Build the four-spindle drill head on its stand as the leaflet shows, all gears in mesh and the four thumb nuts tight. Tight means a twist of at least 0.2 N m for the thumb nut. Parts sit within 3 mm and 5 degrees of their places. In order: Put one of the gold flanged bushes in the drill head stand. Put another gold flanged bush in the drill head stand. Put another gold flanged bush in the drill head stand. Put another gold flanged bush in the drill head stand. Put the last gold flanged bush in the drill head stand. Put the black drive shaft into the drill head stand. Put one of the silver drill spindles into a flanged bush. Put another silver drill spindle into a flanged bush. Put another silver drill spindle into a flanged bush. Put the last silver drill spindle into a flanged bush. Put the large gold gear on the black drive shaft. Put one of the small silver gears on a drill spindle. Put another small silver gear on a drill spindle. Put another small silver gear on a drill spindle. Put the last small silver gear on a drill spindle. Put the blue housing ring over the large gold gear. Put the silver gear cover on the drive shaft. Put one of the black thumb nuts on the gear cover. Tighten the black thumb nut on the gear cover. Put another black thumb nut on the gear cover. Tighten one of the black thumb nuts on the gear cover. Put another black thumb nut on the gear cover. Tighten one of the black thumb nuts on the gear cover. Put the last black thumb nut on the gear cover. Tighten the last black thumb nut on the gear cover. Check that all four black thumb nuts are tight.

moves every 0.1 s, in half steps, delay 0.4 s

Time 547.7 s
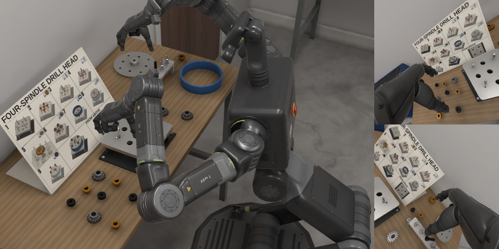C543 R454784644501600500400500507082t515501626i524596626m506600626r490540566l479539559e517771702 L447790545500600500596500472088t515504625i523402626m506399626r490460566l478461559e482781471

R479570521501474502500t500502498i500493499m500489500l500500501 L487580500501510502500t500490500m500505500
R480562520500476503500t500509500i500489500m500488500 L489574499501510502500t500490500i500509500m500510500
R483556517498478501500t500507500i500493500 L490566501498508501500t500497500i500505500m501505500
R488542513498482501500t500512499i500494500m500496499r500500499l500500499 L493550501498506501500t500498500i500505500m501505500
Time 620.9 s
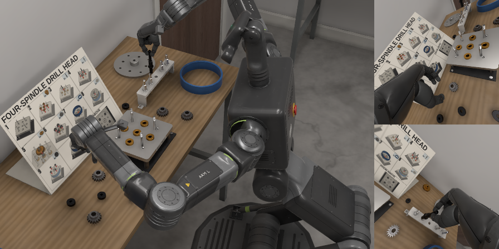C543 R463793648500600501407500536000t515536624i516555625m506545563r490542556l478542551e536752704 L425814546500600500538500407034t515478624i524429625m506429625r490460566l479461560e485780469

R489498414500494500500e453476440
R489496414498494501500e455478436
R491496413e457480432
R489500411498496501500e457484429
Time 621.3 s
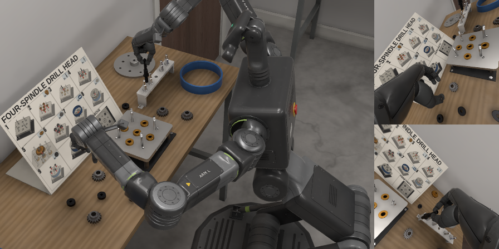C543 R460789630500600501405500530000t515536624i516555625m506545563r490542556l478542551e526744693 L425814546500600500537500407034t515478624i524429625m506429625r490460566l479461560e485780469

R488500413500494500500e460486426
R488500413e463490426
R489510417498496501500e464498428
R493528427498496501500e468506438
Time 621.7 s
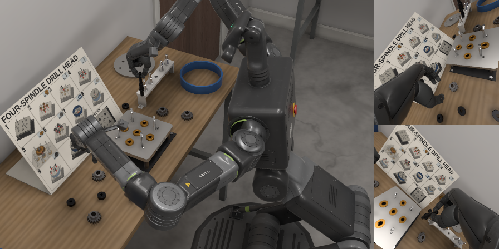C543 R458789611500600501404500527000t515536624i516555625m506545563r490542556l478542551e516739679 L425814546500600500538500407034t515478624i524429625m506429625r490460566l479461560e485780469

R495546449e471514457
R499554477498498501500e476518478
R502550496e483516496
R504540505
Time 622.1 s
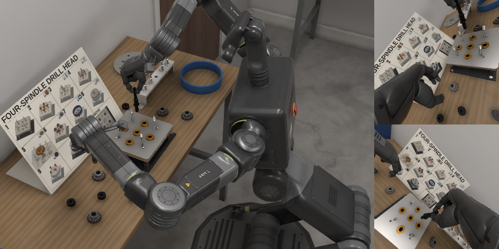C543 R454793591500600501403500523000t515536624i516555625m506545563r490542556l478542551e507737660 L425814546500600500538500407034t515478624i524429625m506429625r490460566l479461560e485780469

R505522503
hold
hold
hold
